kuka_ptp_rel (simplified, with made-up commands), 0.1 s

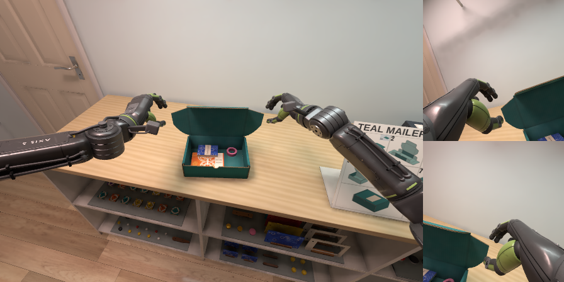R joints 53 45 -45 93 36 -41 57, 669 -209 1089, 49 42 -77, 87 -15 47, 40, tips 15 20 124, 24 74 125, 6 75 125, -10 40 66, -21 39 59. L joints 93 54 -102 113 1 -46 112, 610 158 1124, 64 -33 -70, -75 -8 -65, 39, tips 14 -20 124, 24 -74 125, 6 -75 125, -10 -40 66, -22 -39 59. Torso joints 476. Base. Head 0 41. Camera 108 0 1452, 75 0 -66, 0 -100 0

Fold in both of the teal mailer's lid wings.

R: PTP_REL {A1 0.75, A2 0.37, A3 -0.82, A4 0.08, A5 0.19, A6 0.04, A7 0.56}
R: GRIP(39.8)
L: PTP_REL {A1 -0.92, A2 -0.99, A3 2.42, A4 -1.83, A5 2.74, A6 0.19, A7 -3.25}
L: GRIP(39.2)
SET_torso({t1 -2.4})
